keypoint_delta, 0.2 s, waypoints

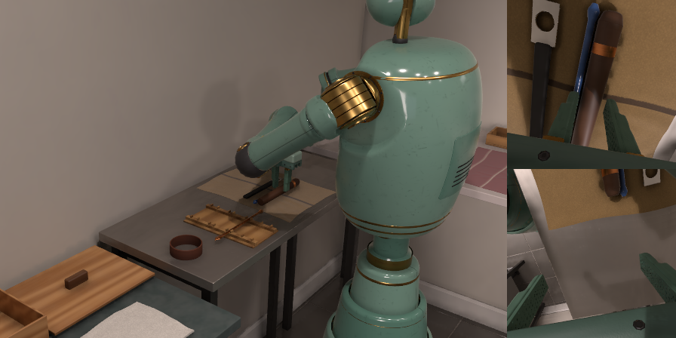R 255 746 1927, 0 100 0, -80 0 60, 110. L 110 836 1823, 0 100 0, 79 0 -61, 31. Base. Camera 1728, 1 40 92, 100 -3 0

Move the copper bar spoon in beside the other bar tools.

R500500500 L491472485500499499500499499 B500500500
